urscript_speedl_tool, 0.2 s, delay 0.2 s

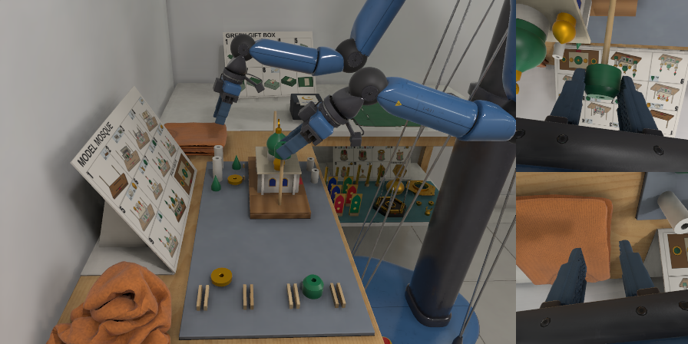R -112 446 1096, -33 94 -7, 21 0 -98, 40. L 72 383 767, -69 71 16, -22 0 -97, 39. Base. Camera 574, 1 51 86, 100 -2 0

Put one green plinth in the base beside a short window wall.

speedl(in_tool([0.000, 0.000, 0.000, 0.00, 0.00, 0.00]), a=5) # right
rq_move(147) # right
speedl(in_tool([0.093, 0.002, 0.098, 0.00, 0.00, 0.00]), a=5) # left
rq_move(177) # left
set_base([0.000, 0.000, 0.00])
